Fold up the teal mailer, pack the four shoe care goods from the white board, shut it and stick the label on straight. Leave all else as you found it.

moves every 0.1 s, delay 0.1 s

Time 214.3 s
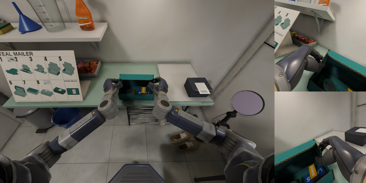C549 R524619364459553574575474560027t515527625i524571625m507567625r490541562l478540556e592615275 L473618365544551574574526438001t518464625i525445627m506452623r490457556l478458551e409622267 E500549

R501500497i500496500r500500502
R502501489r500500502e505501494
R505501480i500498499r500500502l501500501e508502487
R510498475e512502481
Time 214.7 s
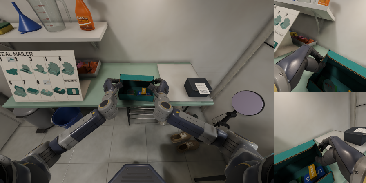C549 R525620361459553574575474560025t515527625i524567626m507567625r490541564l478540558e593615273 L473618365544551574574526438000t518465624i525446627m506453622r490457556l478458551e409622267 E500549

R516494474i500499500r500499501e517499478
R526486479499499499500l500499501e525490478 Lt496484495i497511497
R533478487498497498500e531480480
R526476494495494495500e530471491
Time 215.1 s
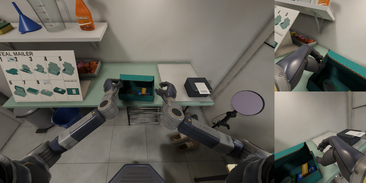C549 R534615351459554573575474561025t515527625i524566625m507567625r490540566l479539559e601614264 L473618365544551574574526438000t518465624i526445627m506453622r490457556l478458551e409622267 E500549

R515478498492491492500e526464504
R506480500491489490500
R501481500491489489500
R499482501491489490500
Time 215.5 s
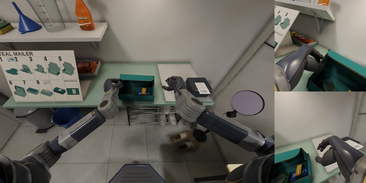C549 R540607350457567560562473574025t515527625i524566625m507567625r490540566l478539560e612599264 L473618365544551574574526438000t519464625i526444627m506452623r490457556l478458551e409622267 E500549

R499482502491489490500
R498482502491489490500e509454514
R497483501491489490500
R495484501491488490500
